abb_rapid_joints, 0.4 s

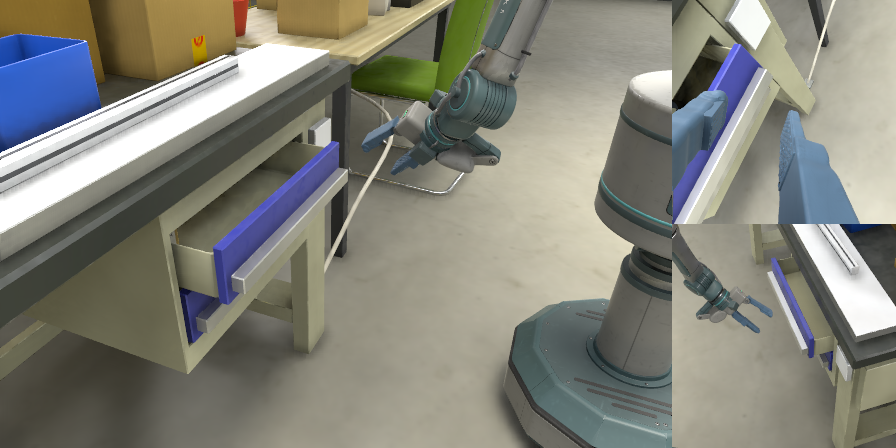R joints 51 53 108 -88 44 26, 250 -541 114, -40 -59 -70, -20 80 -57, 55. Torso joints 80. Camera 1140 -294 535, -79 -33 -52, -39 92 1
MoveAbsJ [50.8,53.0,108.4,-87.9,43.6,26.2], vmax, fine, tool0;
g_MoveTo 55.1;
Set_torso [80.0];

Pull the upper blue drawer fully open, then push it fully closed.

MoveAbsJ [45.1,63.2,106.3,-106.5,57.1,50.4], vmax, fine, tool0;
